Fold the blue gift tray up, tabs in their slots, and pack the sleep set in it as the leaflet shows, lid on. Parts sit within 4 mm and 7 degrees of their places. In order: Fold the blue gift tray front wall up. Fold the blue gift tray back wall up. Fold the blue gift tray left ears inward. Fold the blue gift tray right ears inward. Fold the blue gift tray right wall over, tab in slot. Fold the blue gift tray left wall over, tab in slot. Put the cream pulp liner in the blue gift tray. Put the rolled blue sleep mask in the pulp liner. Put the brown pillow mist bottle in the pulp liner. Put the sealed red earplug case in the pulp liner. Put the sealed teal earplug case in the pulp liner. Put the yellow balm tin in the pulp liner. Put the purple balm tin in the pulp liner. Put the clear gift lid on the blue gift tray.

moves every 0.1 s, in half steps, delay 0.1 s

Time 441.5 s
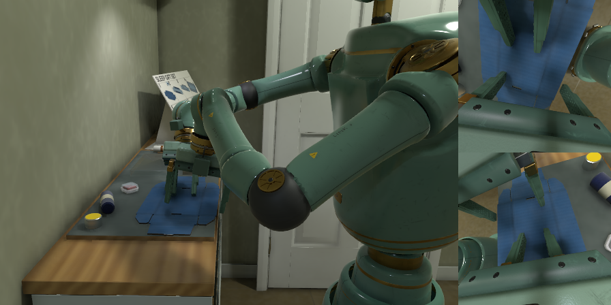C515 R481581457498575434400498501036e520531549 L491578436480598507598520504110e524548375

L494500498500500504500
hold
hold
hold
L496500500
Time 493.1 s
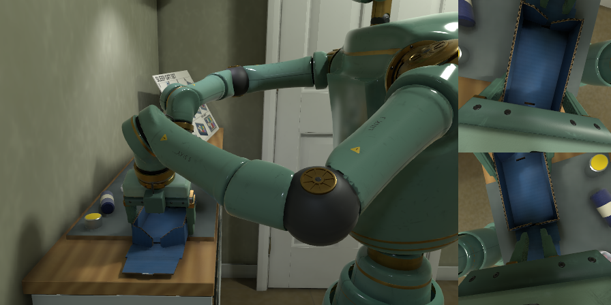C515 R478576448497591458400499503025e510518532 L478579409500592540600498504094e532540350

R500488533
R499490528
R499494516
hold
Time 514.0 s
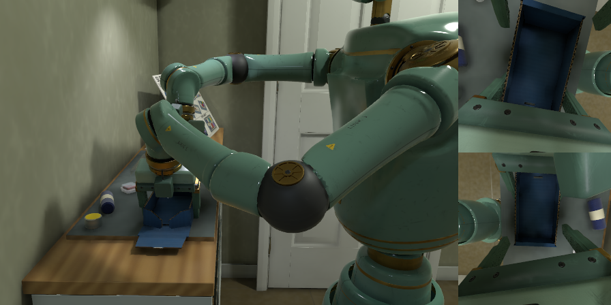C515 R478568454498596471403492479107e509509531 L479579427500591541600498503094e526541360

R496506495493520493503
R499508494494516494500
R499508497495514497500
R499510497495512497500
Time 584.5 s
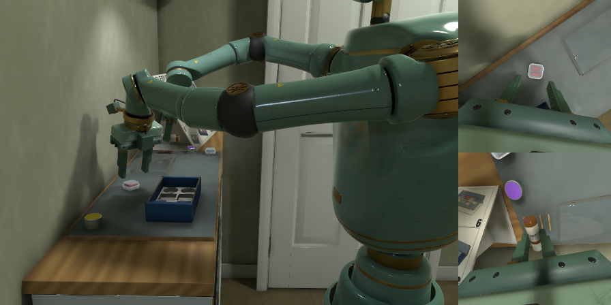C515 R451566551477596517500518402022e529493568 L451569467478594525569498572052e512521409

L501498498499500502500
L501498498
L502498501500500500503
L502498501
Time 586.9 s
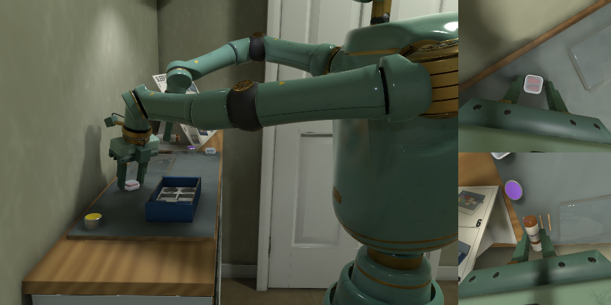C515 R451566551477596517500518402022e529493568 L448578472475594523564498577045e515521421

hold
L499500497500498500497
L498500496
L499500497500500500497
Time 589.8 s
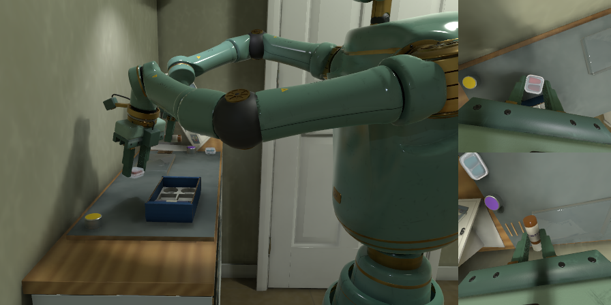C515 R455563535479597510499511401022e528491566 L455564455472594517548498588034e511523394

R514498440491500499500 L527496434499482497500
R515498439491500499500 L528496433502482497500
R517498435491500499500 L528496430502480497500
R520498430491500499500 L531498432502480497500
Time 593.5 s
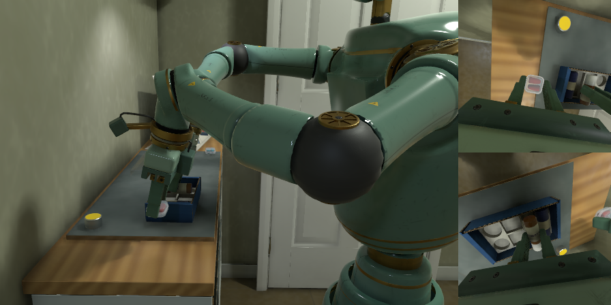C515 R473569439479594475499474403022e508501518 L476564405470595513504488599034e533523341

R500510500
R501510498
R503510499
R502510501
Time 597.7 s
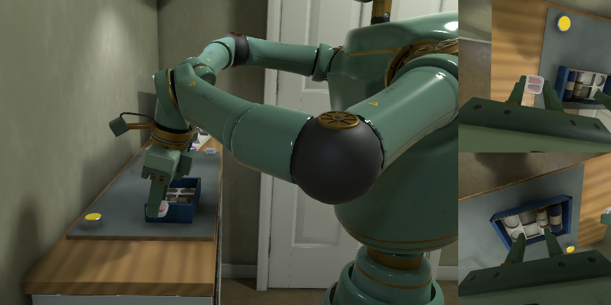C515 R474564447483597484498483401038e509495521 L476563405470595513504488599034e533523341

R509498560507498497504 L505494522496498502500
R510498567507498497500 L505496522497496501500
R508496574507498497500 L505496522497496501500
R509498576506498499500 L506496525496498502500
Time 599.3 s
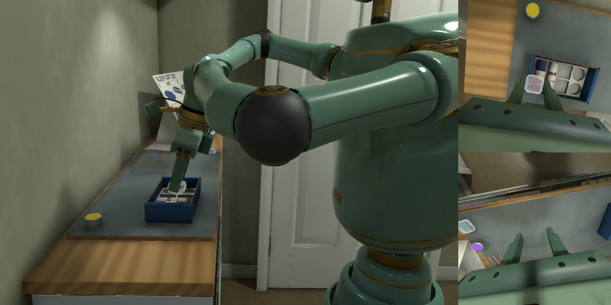C515 R483563516485599495507496400048e535490573 L482562430465594498499501600034e519518359

R507504575503496502497 L507500530496500500500
R510504570 L505504529496500500500
R512506567502498501500 L502506530494500501500
R513506562 L504506528494500501500
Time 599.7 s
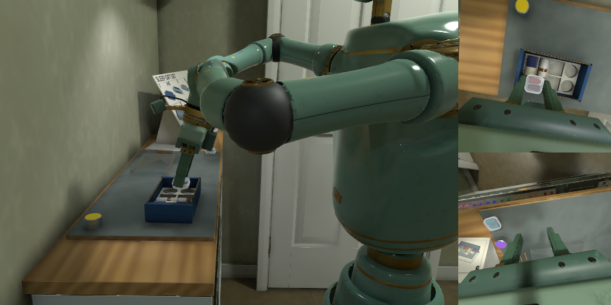C515 R485565534484599496509497400050e547494583 L483563436466594495499505600034e515516366

R510506559 L506504528496500500500
R509508553 L506504525496500500500
R510510549502498501500 L504504524496500500500e492504531
R508512543 L504504524
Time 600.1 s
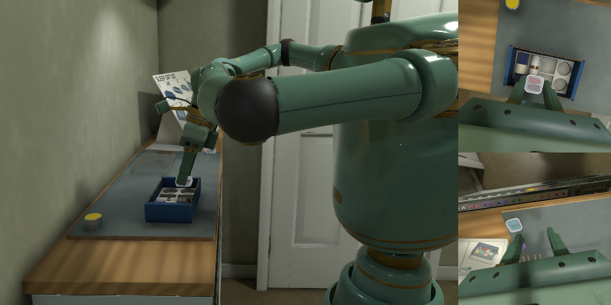C515 R487566547483598496510498401050e557497588 L483565443465593491499509600034e513515374

R506512539 L505504522497500501500
R506512535501500498500e516492505 L503504521496500500500e496498514
R505510529e507472500 L503502518e497500512
R504504517 L503500511
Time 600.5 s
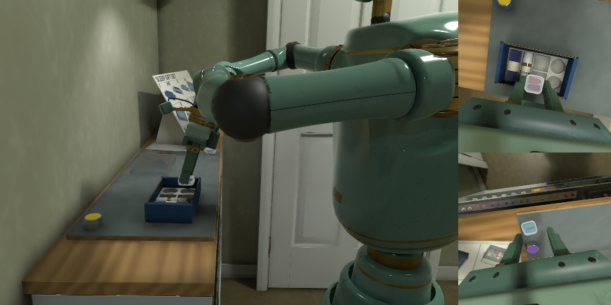C515 R489569556483599496511498401050e562498590 L484566448466593488498512599034e511516380

hold
Re498494499
hold
hold
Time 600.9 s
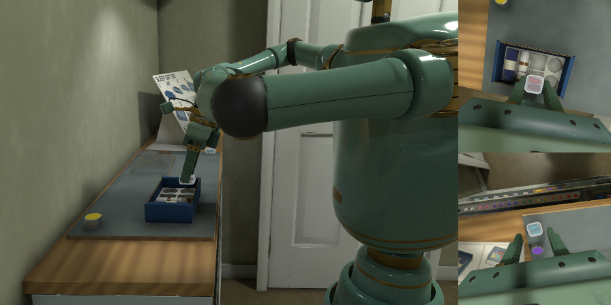C515 R489570558483599496511498401050e563496590 L484566449466593488498512599034e511516382

R500500500
hold
L500504500497500501500
L500512500
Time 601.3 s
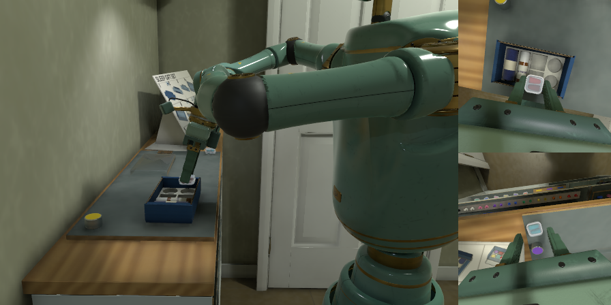C515 R489570558483599497511498401050e563495590 L484566449466593488498512599034e511516381

L500518500497500501500
L498520499496500502500
L499520497494500501500
L503518499
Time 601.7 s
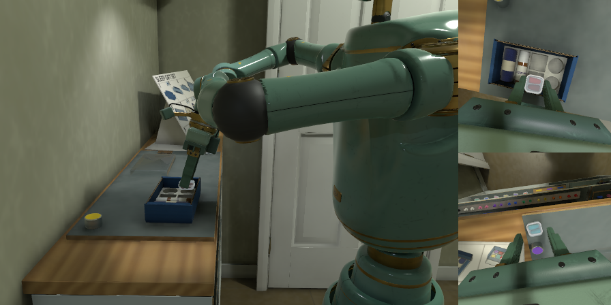C515 R489570558483599497511498401050e563495590 L484570449465593485498515599034e511517383

L503514499
L501512498
L500508500
hold
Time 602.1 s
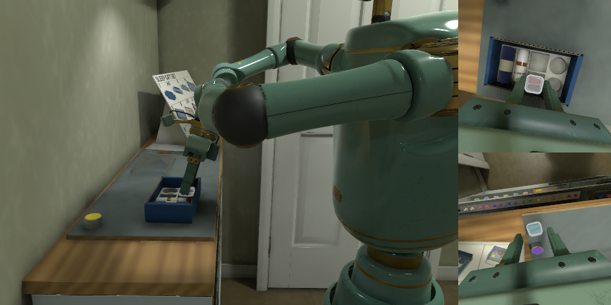C515 R489570558483599497511498401050e563495590 L484573449465592484498517599034e511519384

hold
hold
hold
L498500499
L498502499501500498500
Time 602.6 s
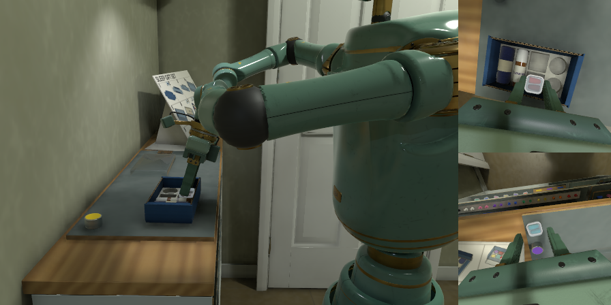C515 R489570558483599497511498401050e563495590 L484574449465592484498516599034e511520384

L500504500
hold
hold
hold
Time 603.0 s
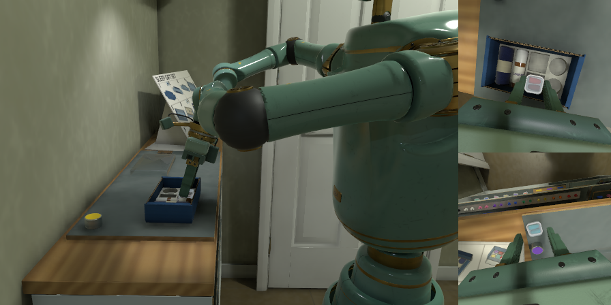C515 R489570558483599497511498401050e563495590 L484575449466593484498516599034e512520384

L501500498500500500504
hold
hold
hold
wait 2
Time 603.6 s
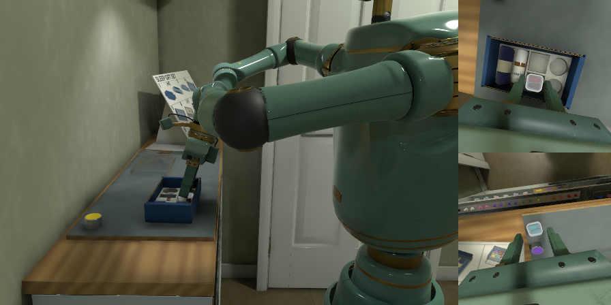C515 R489570558483599497511498401050e563495590 L484575449466593484498516599038e512520384

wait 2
L500498500
L500496500
L502492501
L503486502
L505480503500500500505
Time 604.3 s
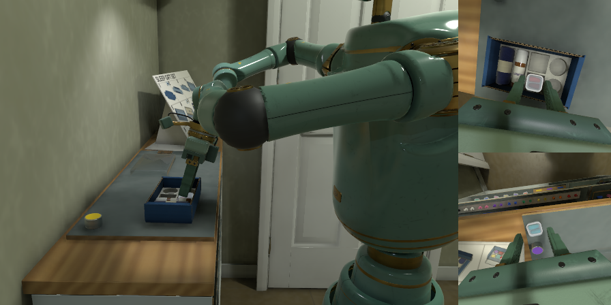C515 R489570558483599497511498401050e563495590 L484574449466593484498516599038e511520384

L505474503
L503472502500500500497
L504482500
hold
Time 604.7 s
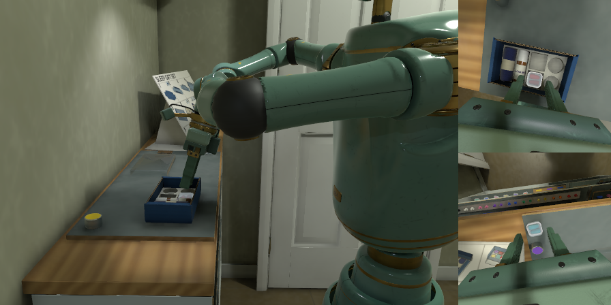C515 R489570558483599497511498401050e563495590 L484569450466593484498516599041e511516384

hold
hold
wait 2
R498502499499498502500 L499492497503502499500
R497506498500496504503 L496486495507504497504
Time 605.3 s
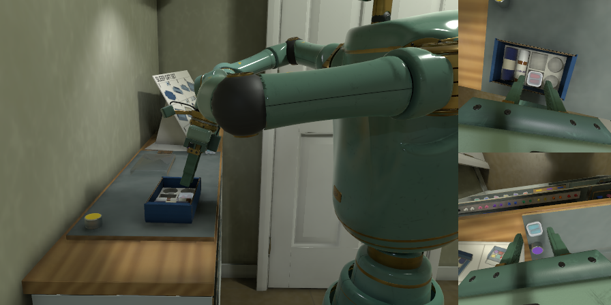C515 R489570558483599497511498401050e563495590 L485568450466593484498516599040e511515384

R495508497498496506500 L493484493508504495500
R495510497498498506495e507516504 L491486492506502494500
R496514500498498506500 L486488491506502494500
R497516501500498504500 L482492487506500494500
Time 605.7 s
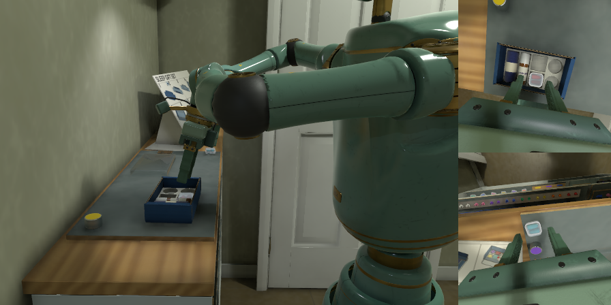C515 R488572557480598495514498401048e563497590 L483565448469594490501511599044e511515380

R498514499500500504500 L477492481506500494500
R499516497501500503497e499514502 L474496477505500492500e504502490
R497518498499498502507 L468498473504498490500e506510490
R496518500 L460498470503498492504
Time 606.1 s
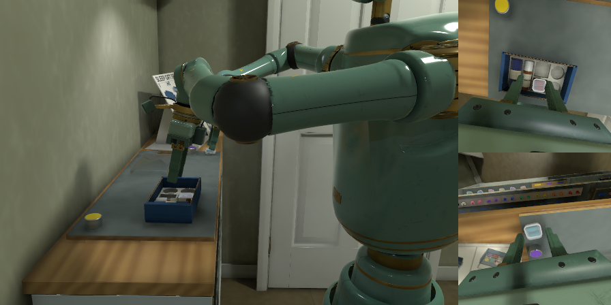C515 R487576557477597495515498401045e563500590 L478563444474596494502507600044e512516377

L454498468503498492500
L453498466503498492497
L453498466503498495500
L454496468503498495500
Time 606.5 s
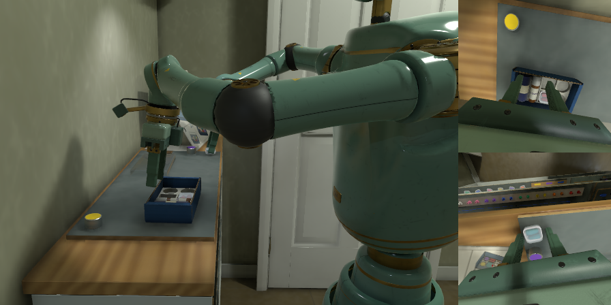C515 R486578557477597494515498401045e562500590 L468563437481598496501505600045e512517377

L457498471502498494500
L462500471502498494500
L462502471503498495500
L462506471502498497500
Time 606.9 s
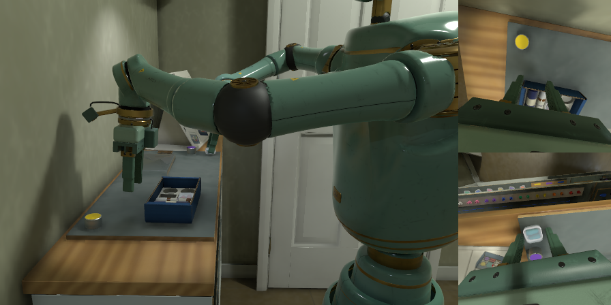C515 R486578557477597494515498401045e562500590 L458563430487599497500502600045e512517379

L463510472500498496500
L464510478500498496500
L470510481501498498500
L473510483501498498500
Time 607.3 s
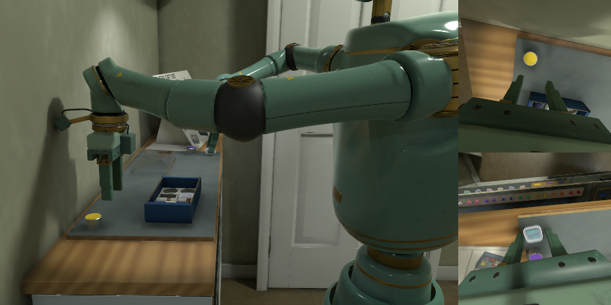C515 R486578557477597494515498401045e562500590 L449565425491600499498501600045e511517385

L475508484501498498500
L478506486
L488504493500498500500
hold
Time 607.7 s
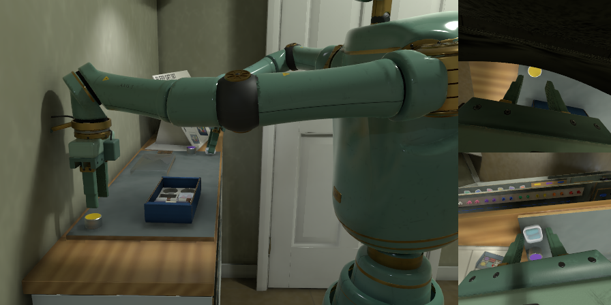C515 R486578557477597494515498401045e562500590 L444567421493600500497500600045e510515393

hold
hold
R499502502502502501497 L498506499
R495504504e498508499 L497512498500502500503
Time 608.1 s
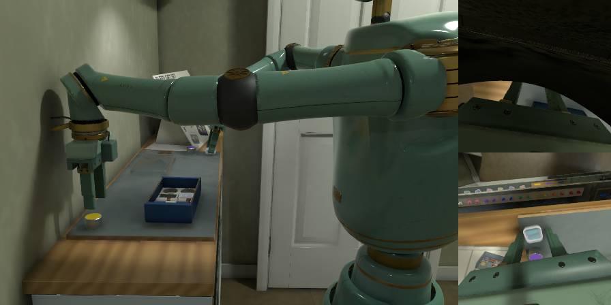C515 R486578557477597494515498401045e562500590 L443567421493600500496500600045e510515394

R496502502502502501497 L497518501
L496522502500500500497
R500498500500500500497 L497522501
L500520500500500500497
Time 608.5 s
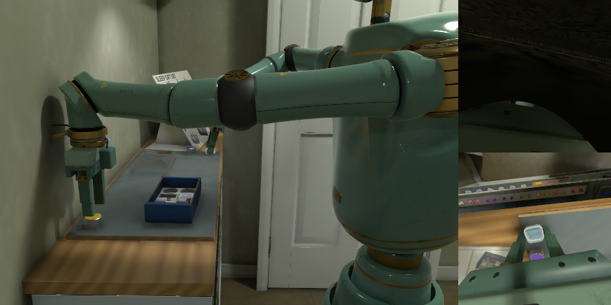C515 R486579558476597496514499401039e562501590 L442571421494600500497500600045e510516398

R501498498500500500497 L503520499
L503518499
R502498501500500500497
L499500502
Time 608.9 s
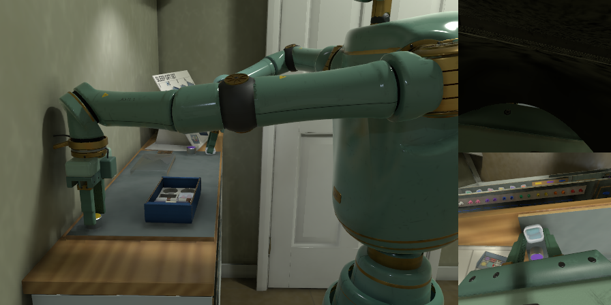C515 R486578557476597495514499401034e562501590 L442576421494600500497500600042e510517400

L499498502
hold
L501500498499500502497
hold
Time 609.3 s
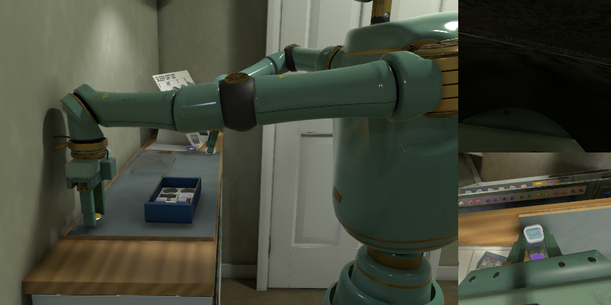C515 R486578558476597495514499401034e562501590 L442576421494600500497500600042e510517401

L501498498500500500497
hold
L502498501500500500497
hold
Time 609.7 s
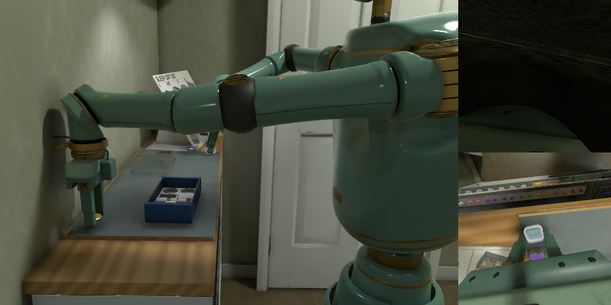C515 R486578558476597495514499401034e562501590 L442576421493600499497500600036e510517400

L500500500500500500497
hold
L502498501500500500497
hold
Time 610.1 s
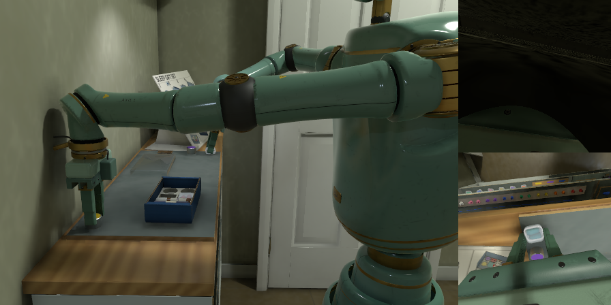C515 R486578558476597495514499401034e562501590 L442576421493600499497500600032e510517401

R501498498 L501500498
hold
hold
hold
